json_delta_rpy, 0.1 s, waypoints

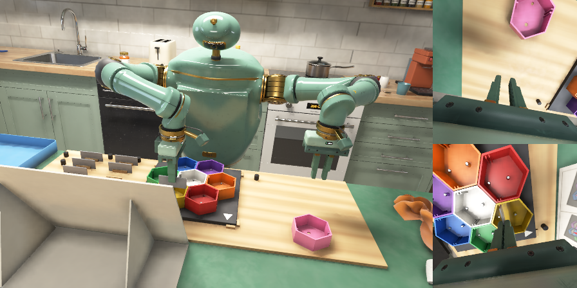R 577 -45 88, 0 0 -100, 100 0 0, 2. L 513 358 116, 0 0 -100, 1 -100 0, 18. Base. Camera 1271 144 531, -90 -9 -42, -13 99 6

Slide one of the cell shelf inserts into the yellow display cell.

{"right": {"position": {"x": -0.4, "y": 0.1, "z": -4.6}, "rotation": {"roll": 0.5, "pitch": -0.1, "yaw": 0.0}, "grip": 0.00}, "left": {"position": {"x": 0.1, "y": -0.7, "z": 0.6}, "rotation": {"roll": -0.3, "pitch": 0.3, "yaw": -0.6}}, "base": {"forward": -0.2, "left": 0.1, "turn_left": 0.0}}
